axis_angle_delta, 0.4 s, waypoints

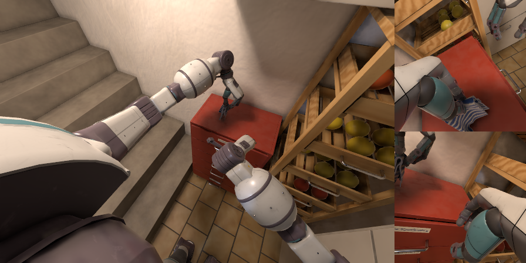R 529 30 183, 29 1 -96, 86 -44 25, 40, tips 21 28 153, 30 88 154, 6 88 154. L 742 185 235, -4 17 -98, -7 98 17, 0, tips 19 -47 154, 29 -64 155, 6 -62 154. Camera 94 36 812, 55 29 -78, 47 -88 0

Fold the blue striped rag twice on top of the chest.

right position: 0.0 0.0 0.0; gripper: 4.0; thumb: 0.0 0.0 0.0; index: 0.0 0.0 0.0; middle: 0.0 0.0 0.0
left position: 1.0 -2.9 -1.2; rotation: -0.10 -0.96 -0.26 0.1; thumb: 0.6 -3.2 -1.4; index: 0.0 2.1 -0.9; middle: 0.1 0.9 -0.5
